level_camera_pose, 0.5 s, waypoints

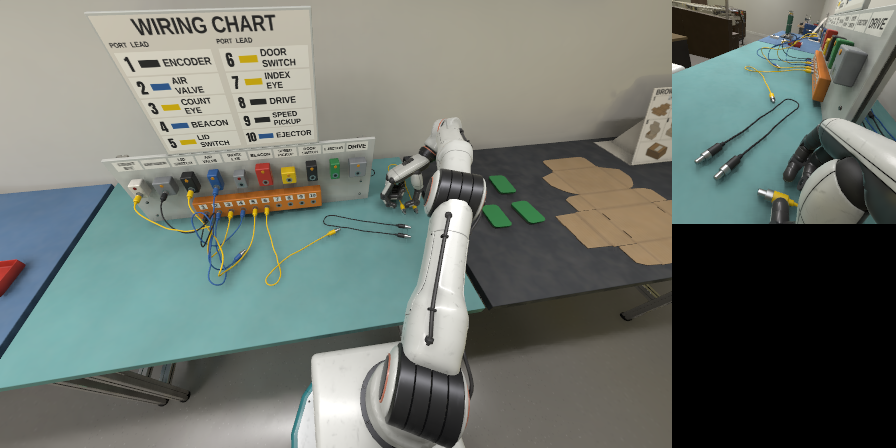R 235 640 639, 2 92 -38, -100 1 -2, 12, tips 25 43 154, 24 91 157, 9 61 105, -14 57 94, -30 55 85. Base. Head -8 49. Camera 1495, 0 75 66, 100 0 0
R559660410502592462400501498012t500500500i500500500m500500500r500500500l500500500 B500500500 E500500

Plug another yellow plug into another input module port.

R556661410495593462401500513012t499500500m499501500 E501500
